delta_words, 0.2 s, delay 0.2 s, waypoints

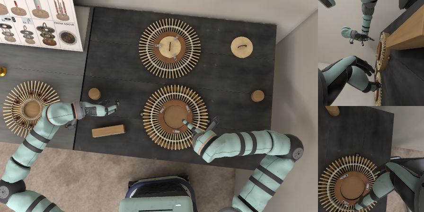R 110 1019 54, -50 67 56, 45 75 -49, 60, tips 13 -11 103, 13 88 104, 5 36 63. L -177 1063 154, 49 72 50, -87 41 27, 27, tips 13 -19 105, 18 -58 105, 4 -59 105. Base. Camera 1137, 0 99 13, 100 0 0

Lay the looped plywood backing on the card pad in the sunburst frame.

R away 4 cw 1 tipleft 1 close 2t500505501i500498501m500500500 L down 1 close 1t500500500i500500500 B500499500
